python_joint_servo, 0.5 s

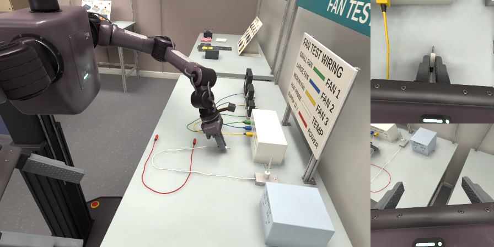R joints 101 142 -67 120 -71 37 -117, 284 -519 340, 77 22 -59, 33 -94 8, 110. L joints 72 18 -86 78 -61 -33 123, 592 -6 29, 42 -13 -90, -28 -96 1, 11. Torso joints 744. Base. Camera 418 -706 587, 3 84 -55, 100 -2 2
right.servo_j([1.757, 2.474, -1.172, 2.097, -1.231, 0.638, -2.037])
right.gripper.move(0.110)
left.servo_j([1.252, 0.307, -1.499, 1.366, -1.073, -0.572, 2.147])
left.gripper.move(0.011)
torso.move(0.744)
base.move(0.000, 0.000, 0.000)

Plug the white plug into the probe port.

right.servo_j([1.758, 2.475, -1.177, 2.097, -1.229, 0.635, -2.039])
left.servo_j([1.314, 0.267, -1.463, 1.233, -1.135, -0.548, 2.183])
left.gripper.move(0.000)
torso.move(0.746)
